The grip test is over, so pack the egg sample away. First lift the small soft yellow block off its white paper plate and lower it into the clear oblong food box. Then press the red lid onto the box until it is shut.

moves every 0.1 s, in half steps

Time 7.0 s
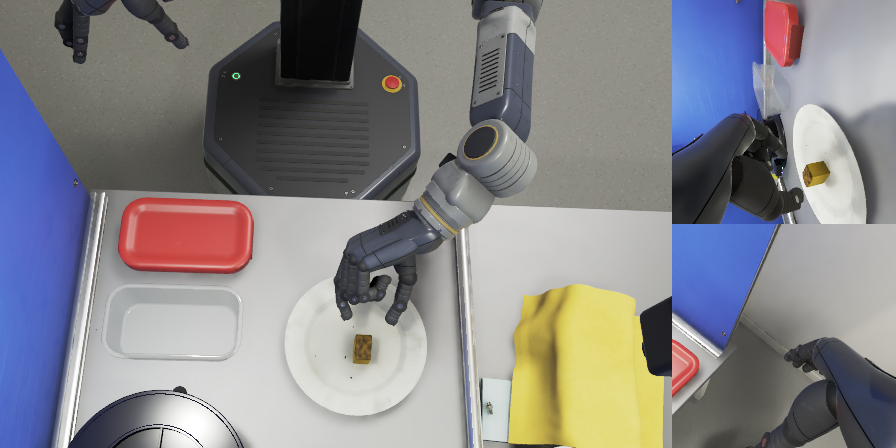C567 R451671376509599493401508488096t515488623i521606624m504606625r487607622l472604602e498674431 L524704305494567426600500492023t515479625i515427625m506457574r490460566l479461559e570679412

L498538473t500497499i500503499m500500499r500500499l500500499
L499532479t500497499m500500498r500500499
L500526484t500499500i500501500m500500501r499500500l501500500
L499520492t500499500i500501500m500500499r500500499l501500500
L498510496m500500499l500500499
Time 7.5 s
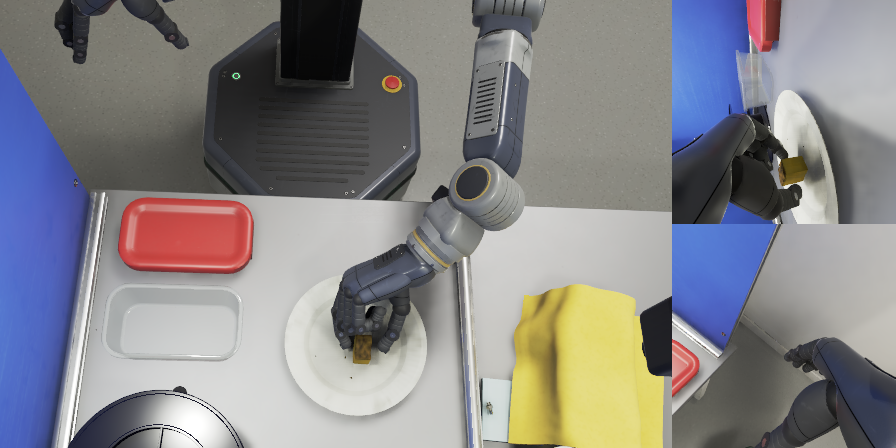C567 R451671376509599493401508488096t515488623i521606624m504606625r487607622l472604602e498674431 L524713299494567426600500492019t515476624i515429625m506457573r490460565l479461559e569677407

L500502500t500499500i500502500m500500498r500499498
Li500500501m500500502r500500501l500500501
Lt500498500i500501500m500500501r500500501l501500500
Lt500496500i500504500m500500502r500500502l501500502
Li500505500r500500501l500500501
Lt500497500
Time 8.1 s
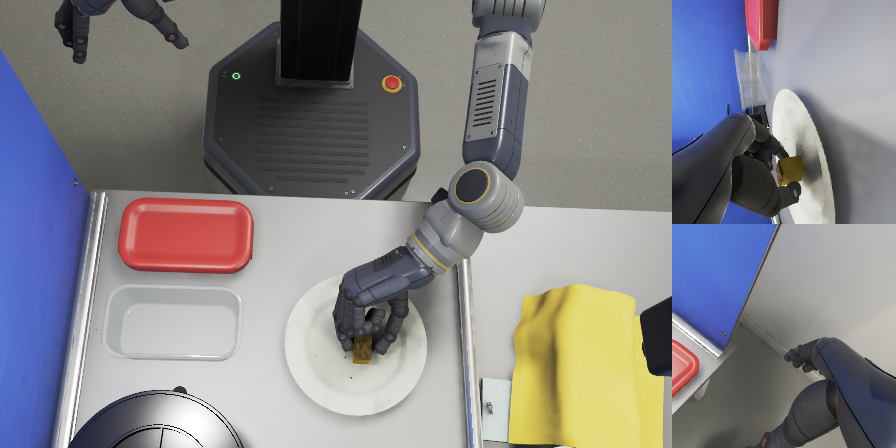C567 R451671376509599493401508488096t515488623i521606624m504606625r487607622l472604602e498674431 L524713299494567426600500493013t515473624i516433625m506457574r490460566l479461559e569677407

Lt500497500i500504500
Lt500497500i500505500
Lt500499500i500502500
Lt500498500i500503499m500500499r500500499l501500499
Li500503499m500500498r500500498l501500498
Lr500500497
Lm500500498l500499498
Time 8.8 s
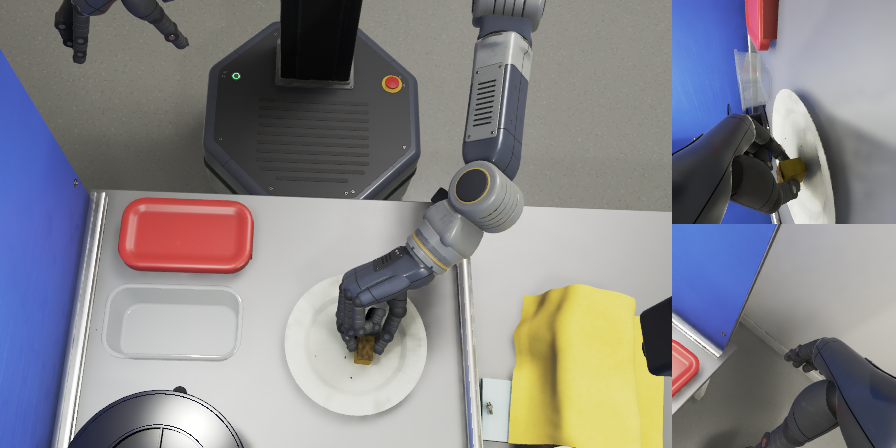C567 R451671376509599493401508488096t515488623i521606624m504606625r487607622l472604602e498674431 L524713299494567426600500493008t515470624i515438625m506457572r490460564l479461558e569677407

Lm500500498
Lt500498500i500502500
L499494502
L499480502t500497499
L494460501i501503499
L475440503t500497499
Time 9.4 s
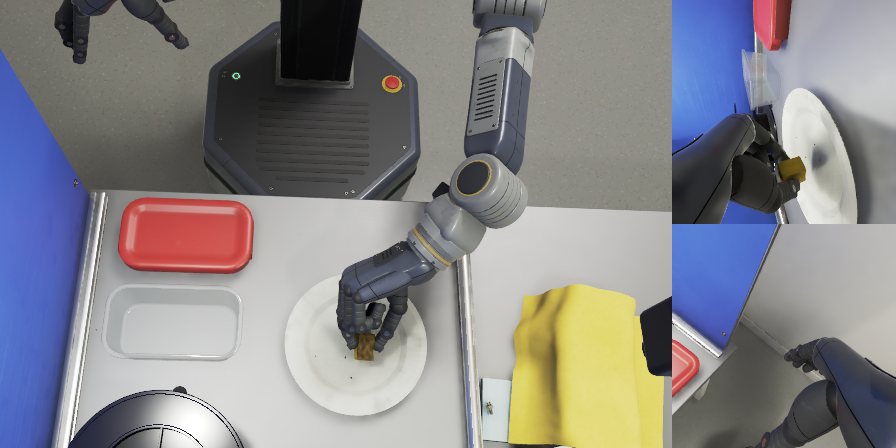C567 R451671376509599493401508488096t515488623i521606624m504606625r487607622l472604602e498674431 L522707299494567426600500493006t516469624i516439625m506457570r490460563l479460557e569676407

L452424506i500503499
L432424505503498500500
L419432505506496499500
L407452505510490500500
L398472506514484501500
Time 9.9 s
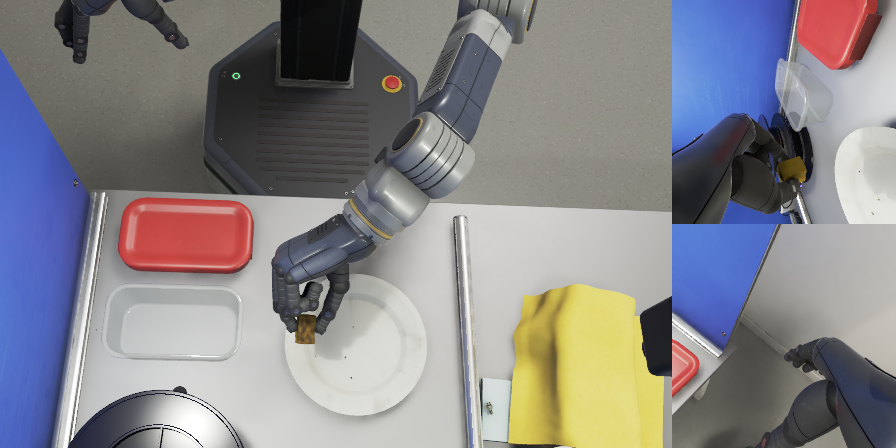C567 R451671376509599493401508488096t515488623i521606624m504606625r487607622l472604602e498674431 L501691300499571430600500498006t516469624i516439625m506457570r490460563l479460557e563672400

L393490507519482502500
L393500507522480502500
L397504505522478502500
L407504505519480502500
L429504506513486503500
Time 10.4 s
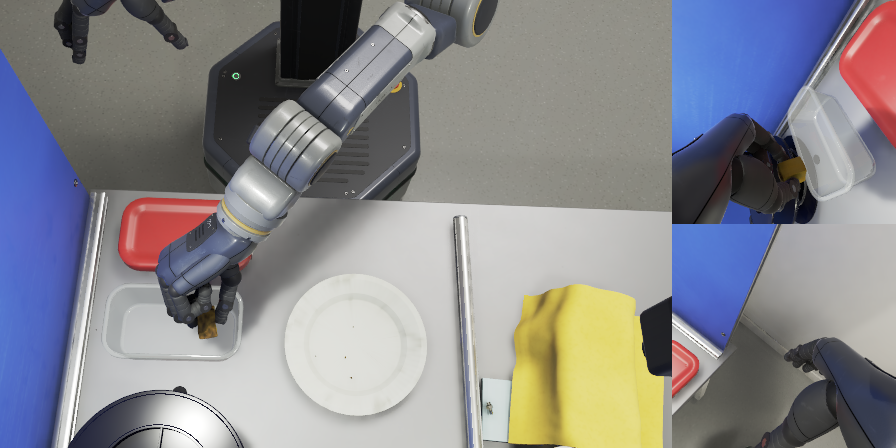C567 R451671376509599493401508488096t515488623i521606624m504606625r487607622l472604602e498674431 L474692302509583445599500516006t516469624i516439625m506457570r490460563l479460557e546661390

L453502504509490502500
L479500504
L495500503
hold
hold
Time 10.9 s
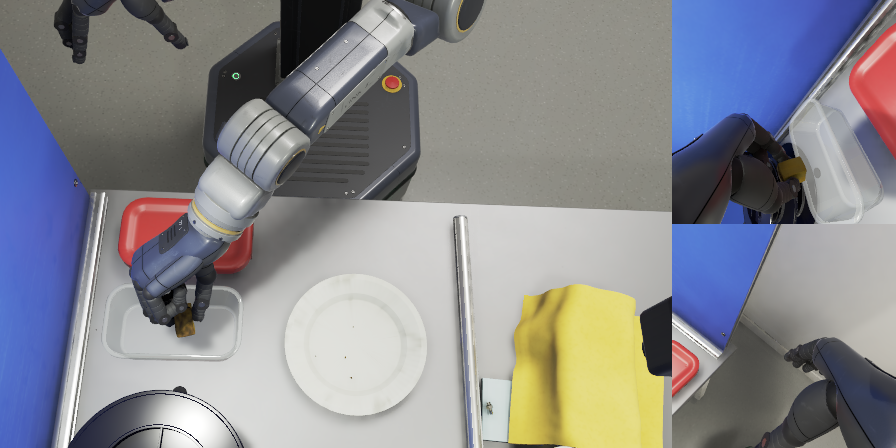C567 R451671376509599493401508488096t515488623i521606624m504606625r487607622l472604602e498674431 L469692302511585448598500520006t516469624i516439625m506457570r490460563l479460557e540657389

hold
hold
L503498502
L504498501
hold
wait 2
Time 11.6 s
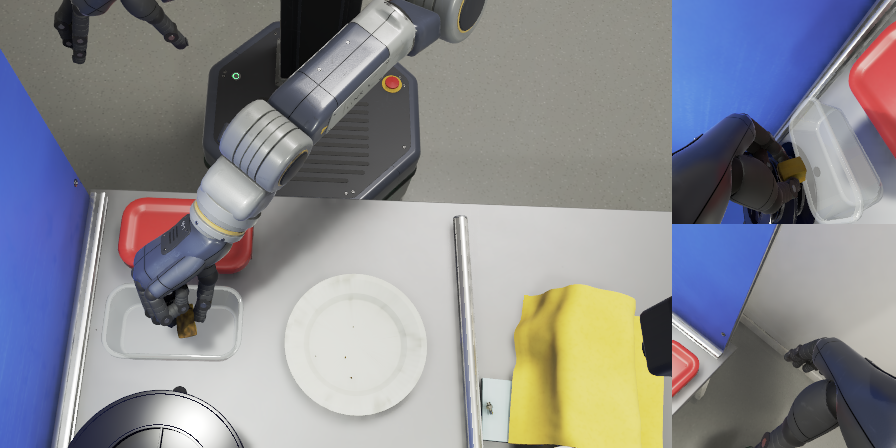C567 R451671376509599493401508488096t515488623i521606624m504606625r487607622l472604602e498674431 L470692302511585448598500520006t516469624i516439625m506457570r490460563l479460557e541657389

L501512498
L501528496
L501544496
L501554496
L501554498
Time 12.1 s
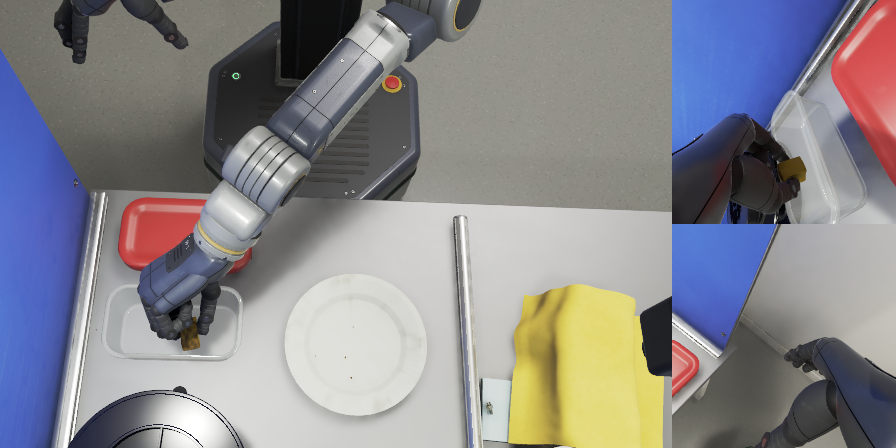C567 R451671376509599493401508488096t515488623i521606624m504606625r487607622l472604602e498674431 L470703300511585448598500520006t516469624i516439625m506457570r490460563l479460557e540657389

L502546501
L500536503
L500524503
Lt500499500i500499500m500500501
Lt500504500i500495500m500500502r500500502l500500501
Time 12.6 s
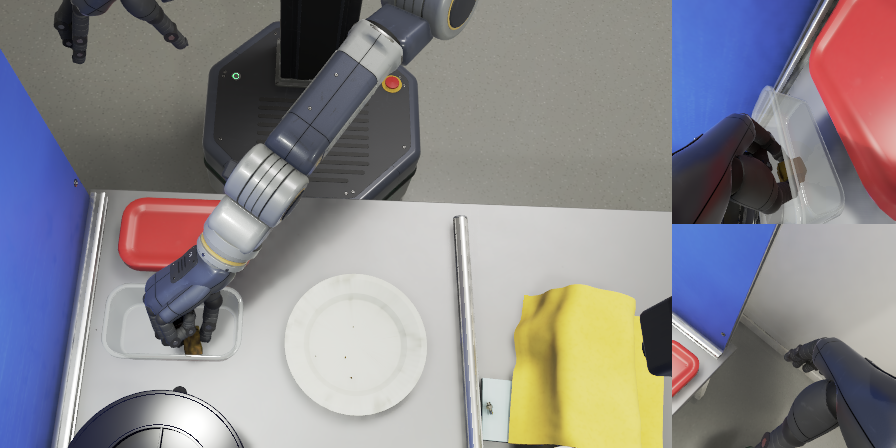C567 R451671376509599493401508488096t515488623i521606624m504606625r487607622l472604602e498674431 L470711300511585448598500520007t515469624i515438625m506457571r490460563l479460557e538656389

L502500504t500507500i500492500l500501503
L503500502i499493500m500500502r500500502
Lm500500502r500500502
Lr500500501
L500498503
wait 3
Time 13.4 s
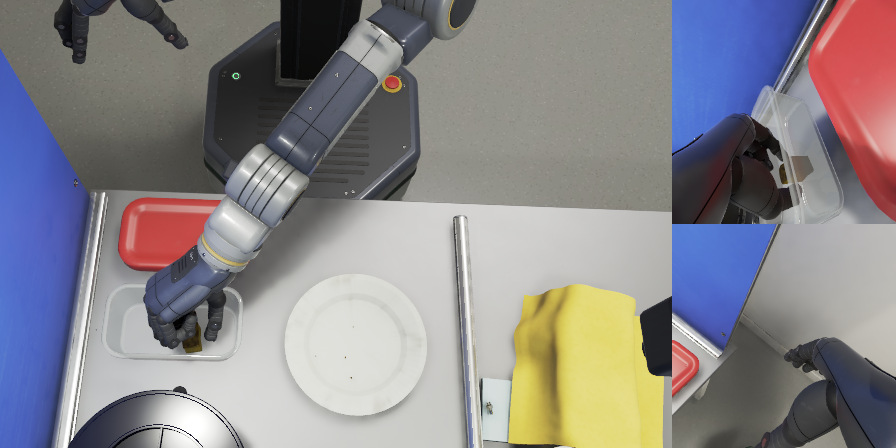C567 R451671376509599493401508488096t515488623i521606624m504606625r487607622l472604602e498674431 L470711300511585448598500520017t515476624i515430625m507457574r490460566l478461560e538656389

L502478504
L499456507502498501500
L501434511
L502420517503496505500t499504500i500496500
L510434523510486513500
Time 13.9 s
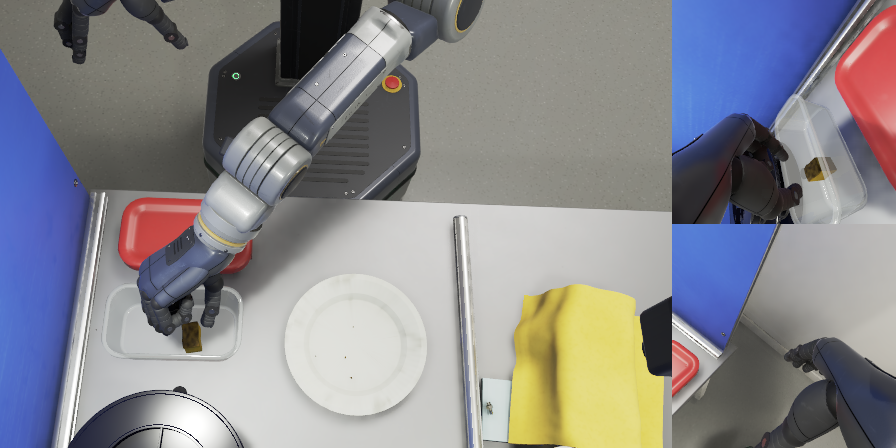C567 R451671376509599493401508488096t515488623i521606624m504606625r487607622l472604602e498674431 L470698302510586449598502521018t515476624i515430625m507457574r490460566l478461560e541658390

L518458529516478518500t500505500i500496500
L521472532520474523500t500506500i500494500
L523478536523470529500t500504500i500496500
L528480542527466534500t500510500i500491500
L531480548529462538500t500504500i500497500
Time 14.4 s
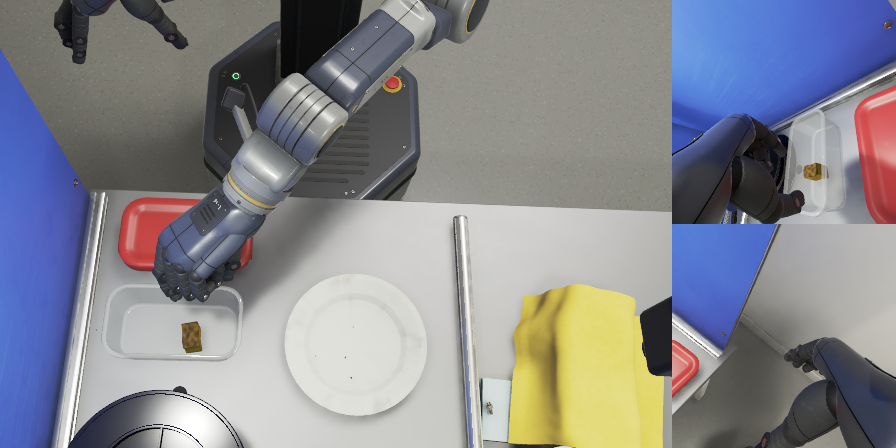C567 R451671376509599493401508488096t515488623i521606624m504606625r487607622l472604602e498674431 L475690312498595469586518548031t515485624i515421625m507457574r490460566l478461560e546667397

L533486549530458539500t500510500i500490500
L533492549533458539500t500503500i500497500
L530500549532458540500t500510500i500490500
L529508548532458540500t500503500i500498500
L530514546532458540500t500510500i500490500
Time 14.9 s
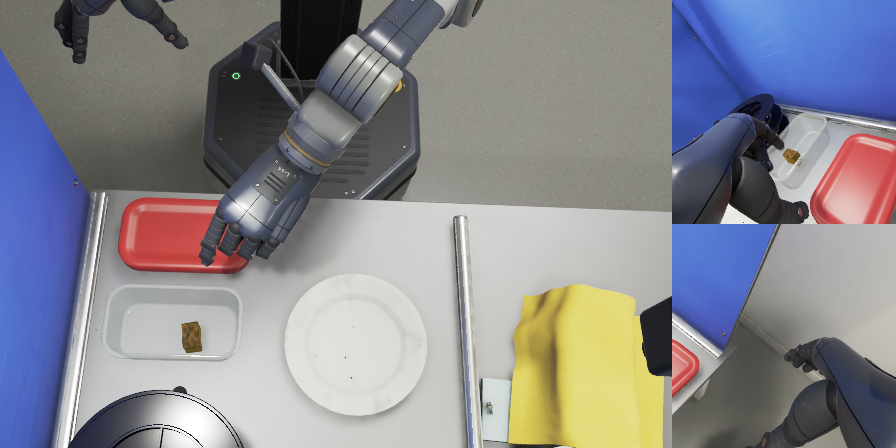C567 R451671376509599493401508488096t515488623i521606624m504606625r487607622l472604602e498674431 L483688326468594491550525583047t515496624i515410625m507457574r490460566l478461560e551678412

L529516543532458540500t500503500i500497500
L528520542530460536500t500511500i500490500
L525520540527464534500t500504500i500496500
L520516533523472529500t501510499i501491499
L516512528518478522500t501505499i501496499
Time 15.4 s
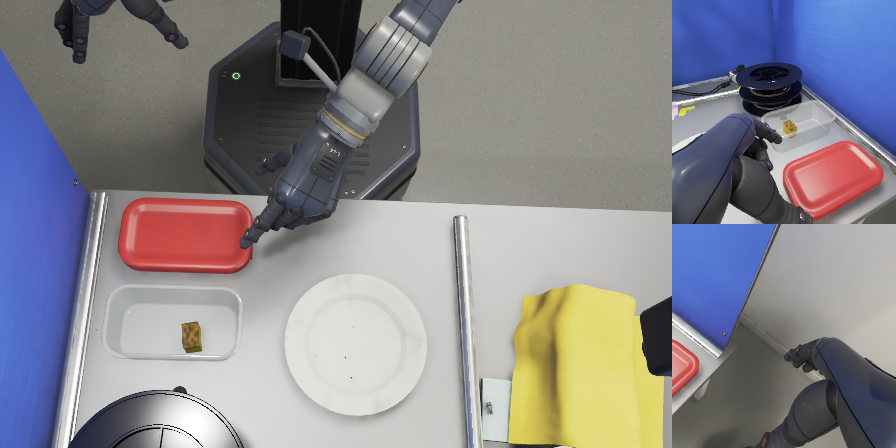C567 R451671376509599493401508488096t515488623i521606624m504606625r487607622l472604602e498674431 L489693337440580498511511599063t515506624i515401625m507457574r490460566l478461560e557684429

L511510519513484516500t500506498i500494498
L506506512507490511500t500503499i500497499
L502502507503494505500
hold
hold
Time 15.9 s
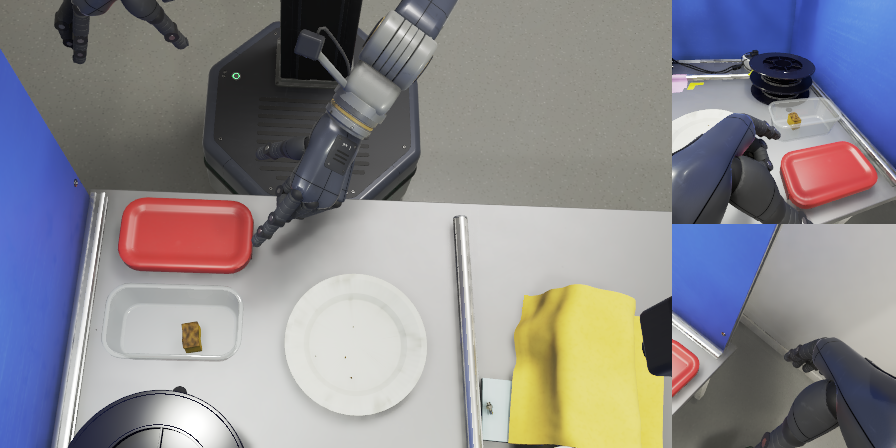C567 R451671376509599493401508488096t515488623i521606624m504606625r487607622l472604602e498674431 L491694340433574497501504600072t515513623i515394624m507457574r490460566l478461560e559685434

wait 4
L498498503
hold
hold
hold
L502500501
Lt500503499i501495498m499498506r500500502
Lt499511494i503486493m498485526r499497518l501501507
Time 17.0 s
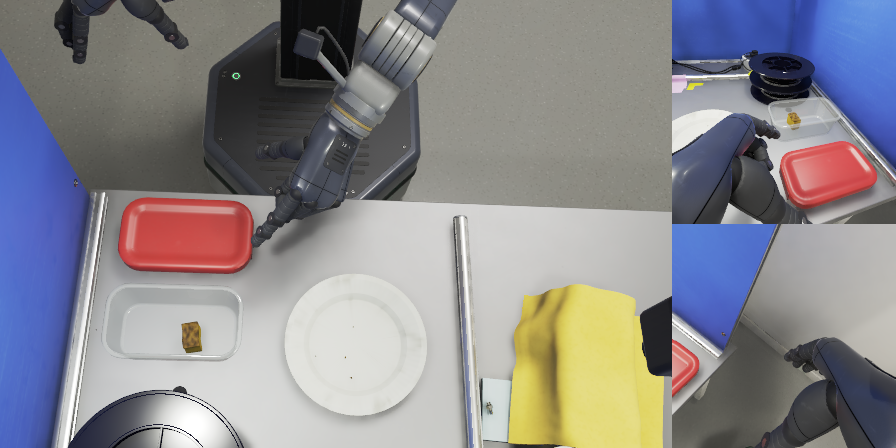C567 R451671376509599493401508488096t515488623i521606624m504606625r487607622l472604602e498674431 L490694340433574497501504600076t515514622i516392623m506456578r490460567l478461560e559685433

Lt498518489i504484490m497450540r496472543l499491532
Lt500519486i505479485m498429530r494432543l494455544
Lt500513489i503487489m500433508r496417520l490418519
Lt501507493r500437496l491428496
Lm500481493r503471489l497460481
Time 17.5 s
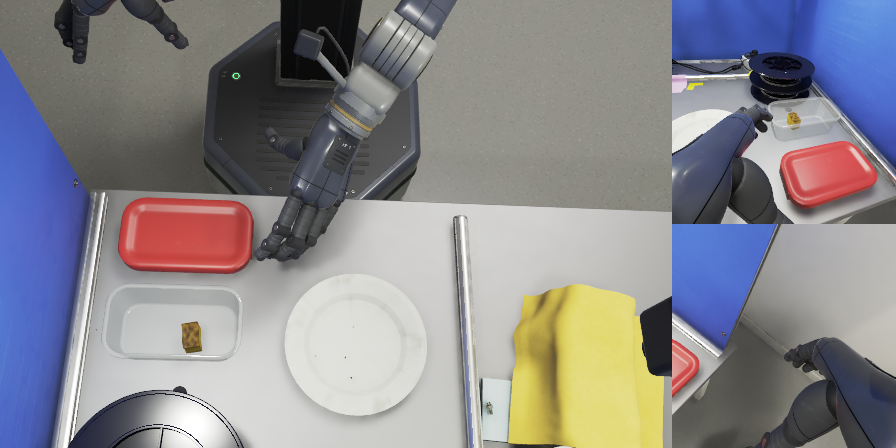C567 R451671376509599493401508488096t515488623i521606624m504606625r487607622l472604602e498674431 L490694340433574497501504600096t515536607i521370607m504376611r486375608l469384593e559685433

Lr502490494l501490491
L499500502t500496504i500506505m500502504r501504504l503506505
L496512499501500496500t500488510i500513510m500511509r500511509l502508508
L491524498501500493500i500512510m500511509r500512509l501509508
L491532495499500492500t500489508i500512509m500512509r500512508l500504503
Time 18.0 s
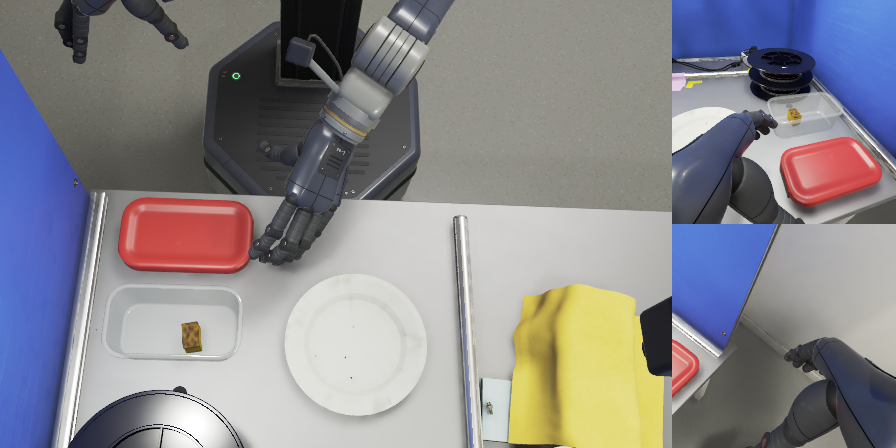C567 R451671376509599493401508488096t515488623i521606624m504606625r487607622l472604602e498674431 L489698339436577497501504600096t515526615i521382617m504381618r487382614l472388597e559685433

L489534494500500490500i500508506m500510507r500509506l500505503
L489534494500500490500t500496502i500507504m500505503r500503503l500503502
L488534493499500489500t500497502i500505502m500503502r500503502l500502502
L485532493499500492500t500495503
L479528494501500493500t500498500i500504501m500503501
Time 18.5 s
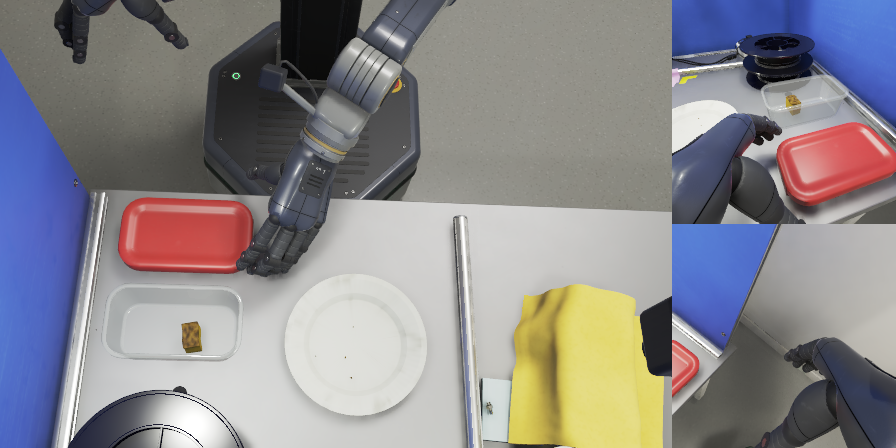C567 R451671376509599493401508488096t515488623i521606624m504606625r487607622l472604602e498674431 L486708337443582498502504600096t515518620i521391622m504389623r487389619l472392599e557684430

L472522493499500494500t500486503i500510503m500507501
L467514494498500496500t500499500i500499500m500501500
L465508496m500498500
L465504496
L464504497
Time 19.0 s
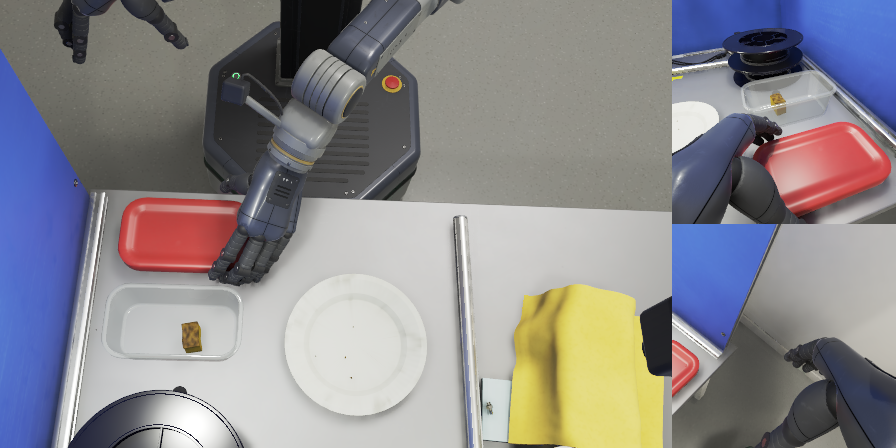C567 R451671376509599493401508488096t515488623i521606624m504606625r487607622l472604602e498674431 L477711335445584497502504600096t515516621i521391622m504390624r487389619l472392600e553683426

L464502500
L469500501
L475500503
L486500502
hold
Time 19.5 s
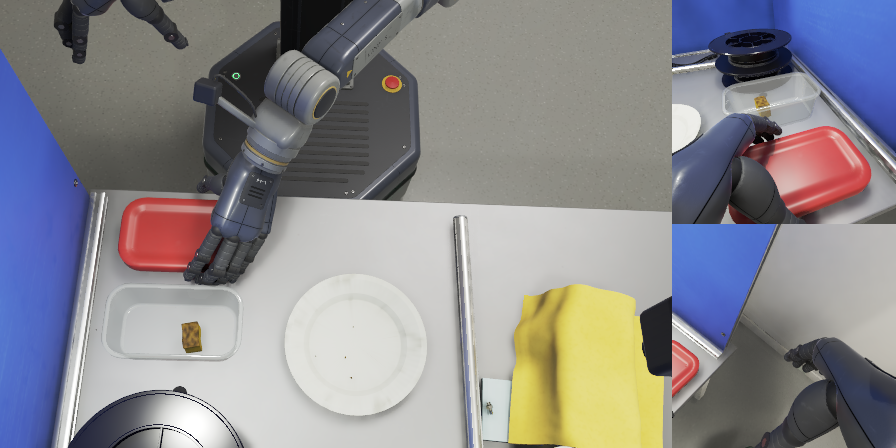C567 R451671376509599493401508488096t515488623i521606624m504606625r487607622l472604602e498674431 L470712335445584497502504600096t515516621i521391622m504390624r487389619l472392600e549681423

hold
Lt500497502i500505502m500506501r500504502l500506504
Lt500489504i500510503m500511502r500511502
Lt501490503i500505502m500503501r500507502
Lt500497501i500500501m500500501r500501501
Lt500502499i500505501m500501500r500504500l501504502
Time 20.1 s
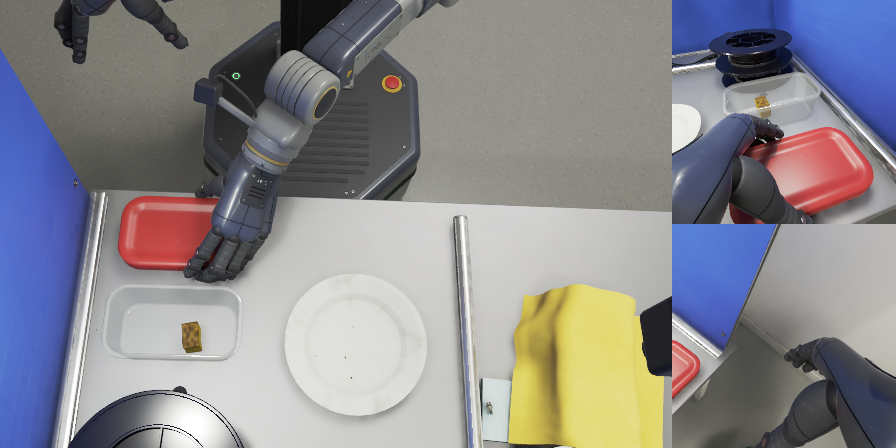C567 R451671376509599493401508488096t515488623i521606624m504606625r487607622l472604602e498674431 L470712335445584497502504600096t515509624i521396624m504395625r487396622l472398604e549681423

Lt500486503i500515503m500508501r500508500l501506503
Lt501467503i500523503m500513501
Lt502455501i500524502m500513500r500506501
Lt501466502i499519502m500508500
Lt499473502i499516502m500506500r500505501
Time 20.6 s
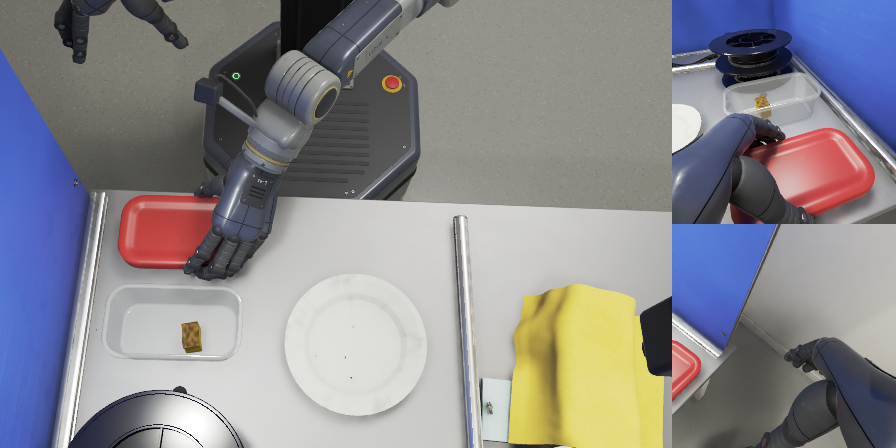C567 R451671376509599493401508488096t515488623i521606624m504606625r487607622l472604602e498674431 L470712335445583497502504600093t516508624i521400625m504400626r487401622l472402606e549681423

Lt498478502i499514502m500505500r501504501
Lt498482502i500512502m500504500r501503500
Lt497485502i500510502m500503500r501502500
L500496503t497489502i500508501m500502500
L500482503t497491502i500506501l500501500
L499464502t498493502i500505501m501501500
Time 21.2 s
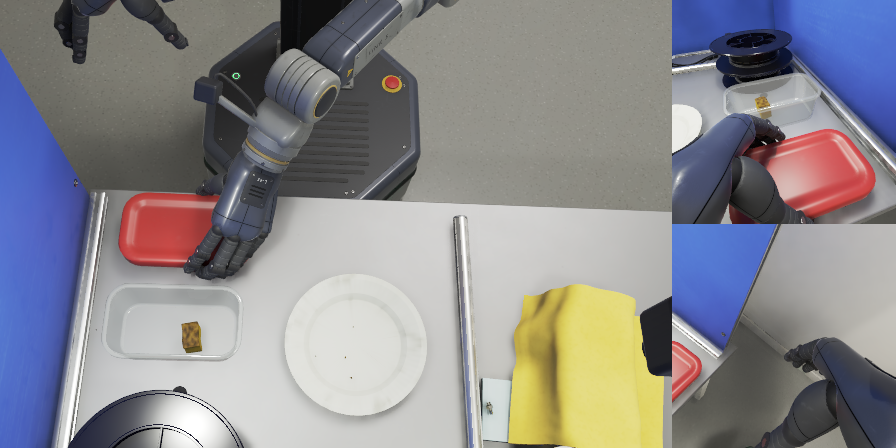C567 R451671376509599493401508488096t515488623i521606624m504606625r487607622l472604602e498674431 L470711335445584497502504600094t514510623i521401625m504400626r488401621l472403606e549681423

L500444500t500493502i500503501m501500500r500501500l500499499
L500430500500500497500t500494502l501500500
L499424494496500492500t501489502i500505501m500501500l501497499
L497428490494500488500t501485502i500508501m500503500r500503501l500492496
L496444489495500491500t501476503i499513502m500506500r500504501l499494497
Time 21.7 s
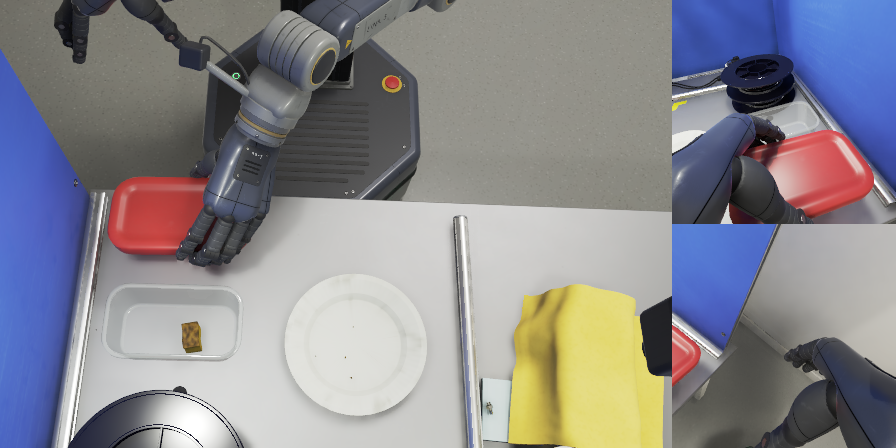C567 R451671376509599493401508488096t515488623i521606624m504606625r487607622l472604602e498674431 L470693333450586495502507600094t515509624i521400625m504399626r488400621l473399604e545679418

L499464492496502492500t501473503i499515502m500507500r500505501l499500500
L500482497t500481503i499512502m500505500r500504501l500501500
Lt500487502i499509501m500504500r500503501
Lt499490502i500508502m500503501l500497498
Lt499491501i500507501m500502500r500502500l500496498
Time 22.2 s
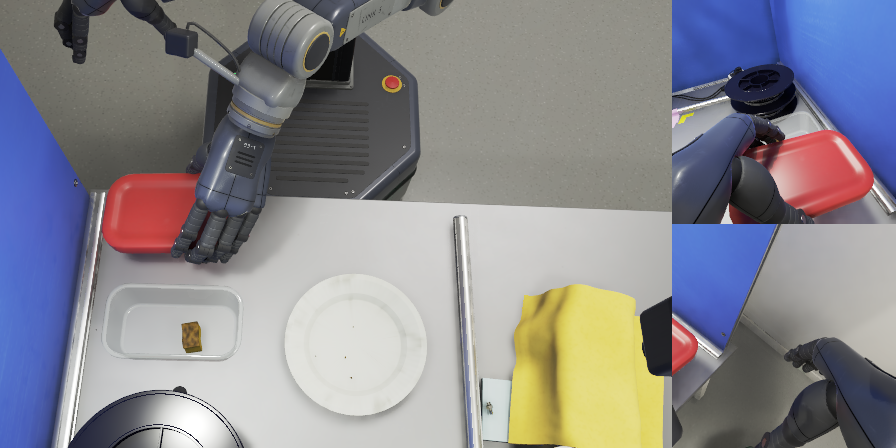C567 R451671376509599493401508488096t515488623i521606624m504606625r487607622l472604602e498674431 L470688332453588494503508600094t515509624i521400625m504400626r487400622l472397602e543677416

L501500496t499494501i500505501r500501500
L499500482t500492502
L500498462497500500500t500494502i499504501m500501500l500501501
L498498438t500496501i499503501m501500500l500502501
L496498421497498500500i500502501
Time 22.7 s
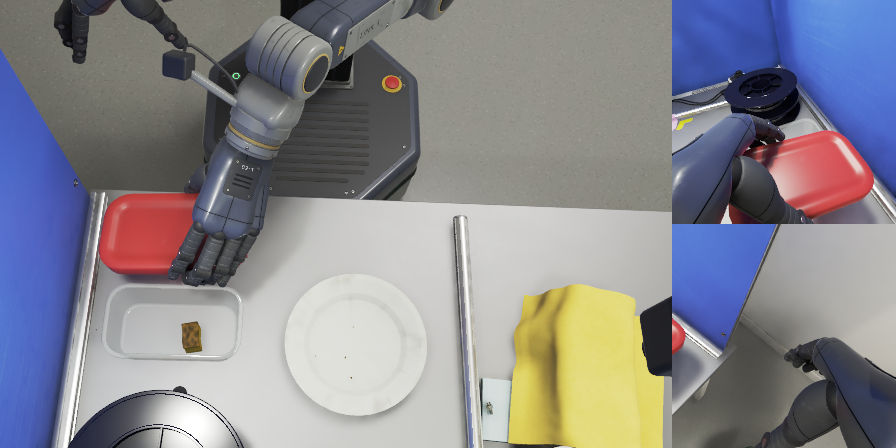C567 R451671376509599493401508488096t515488623i521606624m504606625r487607622l472604602e498674431 L469689323453588494503509600095t515510623i521400625m504400625r487400622l472395602e541674411

L495498412494498501500t500491502i500505501m500501500l500501501
L496502418494500501500t500489502i500506501m500502500l499502501
L499510440t500488503i500508501m500507500
L499520466t500486503i500510500m500507500r501502500l500498499
L501524486t500488503l500495497
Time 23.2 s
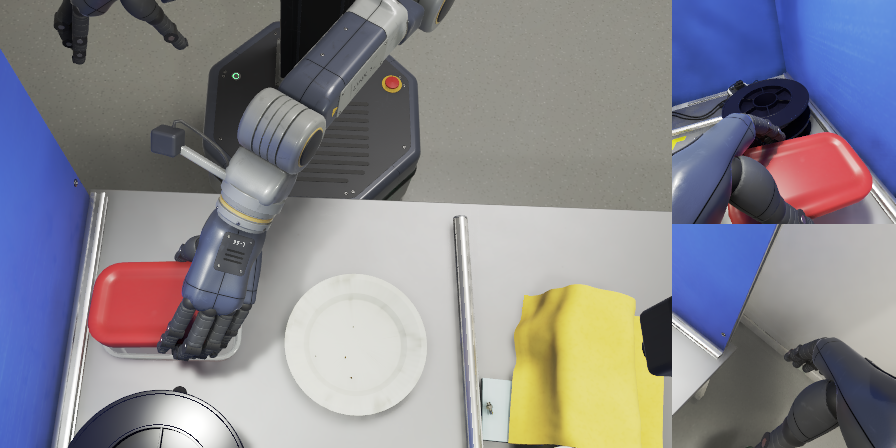C567 R451671376509599493401508488096t515488623i521606624m504606625r487607622l472604602e498674431 L468691304453588491503511599094t515510624i521401625m504401625r487400622l472398604e537665399

L502524497t501488503i499508501m500505500l500496498
L503522500t500491502i499504500l500501500
L506518499t500494502i499500500m500505500l500501501
L508508496t499495501r500503501l500499500
L509502495t499496501m501504500r500502501l500497498
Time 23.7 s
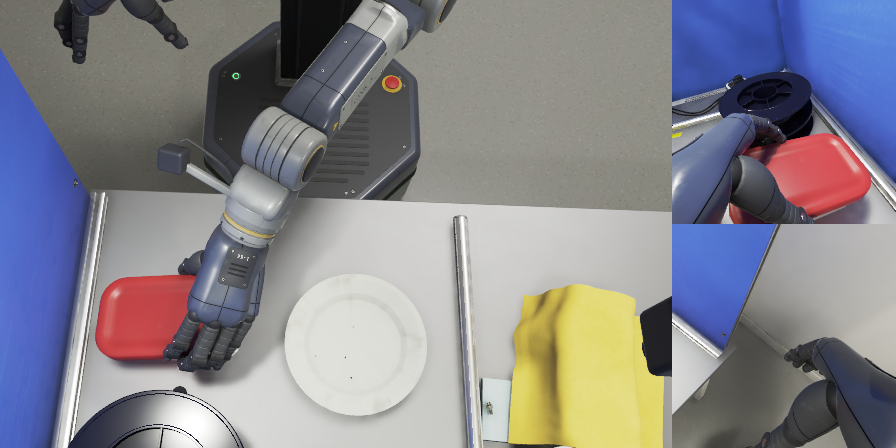C567 R451671376509599493401508488096t515488623i521606624m504606625r487607622l472604602e498674431 L469697303452588491502512599092t516509624i521405625m503400625r487400621l472396602e537665399

L509502495502500501500t498497501l500499500
L508504496505498504500r501500500l500501501
L507506498509498505500t498498500r501499500
L506508499509500507500t499494501i500499500m501505500r501500500l500499500
L505512504507500511500t499489502i499501500m501506500r500501500l500501500
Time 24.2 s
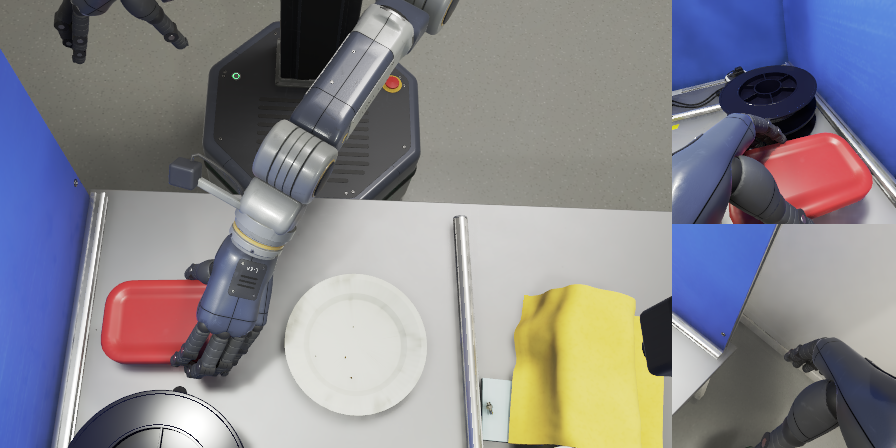C567 R451671376509599493401508488096t515488623i521606624m504606625r487607622l472604602e498674431 L471698302449586496502506600092t515510624i521405625m504400625r488399622l472397603e538664398

L505512507503500512500t500483504i499505501m500508501
L505510504500500513500t499486503i499504501m500507500l500498499
L503510502500500510500t499491502i500502500m501506500r500501500l499496498
L503506502t499493501i500501500m501507500
L502504504499500502500t499490502i499503500m501509500l500501501
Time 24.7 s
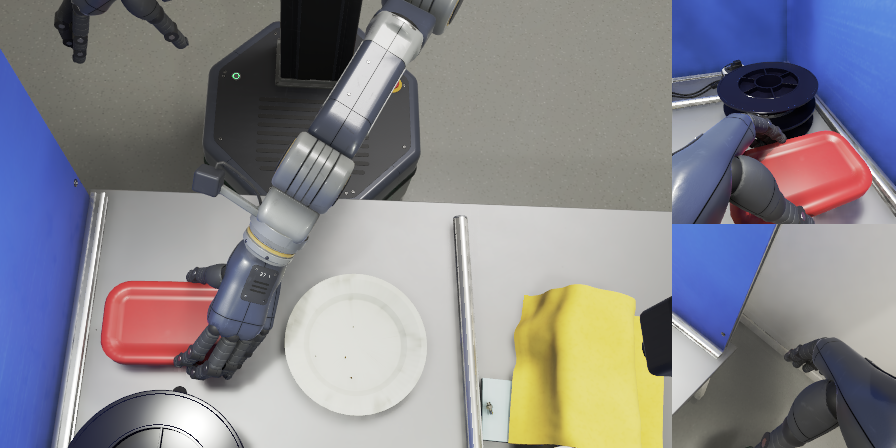C567 R451671376509599493401508488096t515488623i521606624m504606625r487607622l472604602e498674431 L471701302441581496501505600091t515508624i521405625m504399625r488399622l472394601e540666399

Lt499492502i499502501m500507501
L500502503t499495501i499501500m500506500
Lt499497501i499500500m500504500r500501500
Lt500498500i500500499m500501500r500501500
Lt501500500i500499500m500499500r500499500l500499499
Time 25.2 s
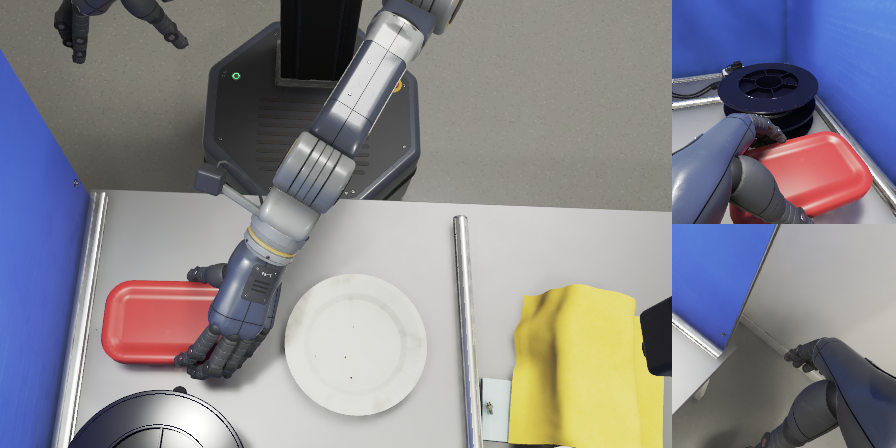C567 R451671376509599493401508488096t515488623i521606624m504606625r487607622l472604602e498674431 L471701302441580496501506600093t515509624i521405625m504399625r488399621l472396602e540667400

Lt500501500i500497500m500498500r500497500l500497498
Lt500503499i500496500m500497500r500497500l500496497
Lt500504499i500494500m500496500r500495500l500495497
Lt500506497i499485496m500491497r500492497l500493495
Lt500504498i499485495m501491496l500497497
